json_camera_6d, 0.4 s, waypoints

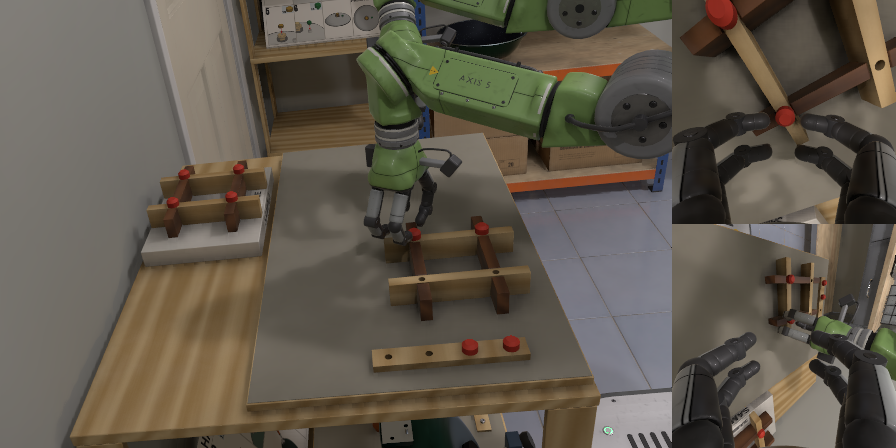R 113 -173 1052, 8 97 -22, -8 -22 -97, 57, tips 18 -37 146, 18 37 146, -18 37 147, -18 -37 147. L 100 10 998, 11 84 53, -51 51 -70, 29, tips 18 23 131, 18 -21 131, -18 -20 130, -18 20 130. Base. Camera 606, -11 -84 -53
{"right": {"position": [0.113, -0.173, 1.052], "rotation": [0.994, -0.098, -0.056, -0.077, -0.218, -0.973], "gripper": 0.057, "thumb": [0.018, -0.037, 0.146], "index": [0.018, 0.037, 0.146], "middle": [-0.018, 0.037, 0.147], "ring": [-0.018, -0.037, 0.147]}, "left": {"position": [0.100, 0.010, 0.998], "rotation": [0.856, 0.192, -0.480, -0.506, 0.506, -0.699], "gripper": 0.029, "thumb": [0.018, 0.023, 0.131], "index": [0.018, -0.021, 0.131], "middle": [-0.018, -0.020, 0.130], "ring": [-0.018, 0.020, 0.130]}, "base": [0.000, 0.000, 0.000]}

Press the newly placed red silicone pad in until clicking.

{"right": {"position": [0.113, -0.173, 1.051], "rotation": [0.994, -0.098, -0.056, -0.076, -0.217, -0.973], "gripper": 0.058, "thumb": [0.018, -0.037, 0.146], "index": [0.018, 0.037, 0.147], "middle": [-0.018, 0.037, 0.147], "ring": [-0.018, -0.038, 0.147]}, "left": {"position": [0.099, 0.002, 0.993], "rotation": [0.851, 0.196, -0.487, -0.513, 0.504, -0.694], "gripper": 0.009, "thumb": [0.018, 0.012, 0.131], "index": [0.018, -0.012, 0.131], "middle": [-0.018, -0.010, 0.130], "ring": [-0.018, 0.010, 0.130]}, "base": [0.000, 0.000, 0.000]}
